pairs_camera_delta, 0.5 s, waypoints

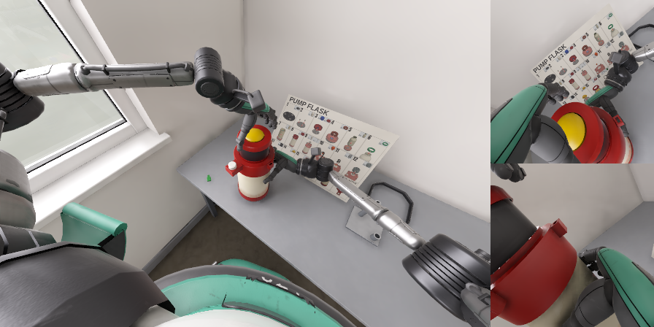R 51 13 605, -92 40 5, -29 -75 59, 96, tips 15 -18 120, 21 110 122, 4 108 124, -13 106 122, -28 101 104. L 35 -77 469, 7 67 74, -74 54 -42, 96, tips 15 21 118, 21 -114 119, 4 -115 120, -13 -115 117, -28 -110 98. Base. Head 19 48. Camera 1345, -2 -61 -79

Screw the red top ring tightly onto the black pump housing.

R: position x=+0 y=+1 z=+0 rotation rx=-0.1 ry=+0.0 rz=+0.0 thumb thumb_x=-2 thumb_y=+5 thumb_z=+2 index index_x=+0 index_y=-6 index_z=+2 middle middle_x=+0 middle_y=-4 middle_z=+1 ring ring_x=+0 ring_y=-3 ring_z=+1 little little_x=+0 little_y=+0 little_z=+0 | L: position x=+0 y=-3 z=+1 rotation rx=-0.3 ry=-29.0 rz=-37.1 thumb thumb_x=-1 thumb_y=+0 thumb_z=+0 index index_x=+1 index_y=+0 index_z=-1 middle middle_x=+0 middle_y=+1 middle_z=+1 little little_x=+0 little_y=-2 little_z=-2 | base forward=+0 left=+0 turn_left=+0.0
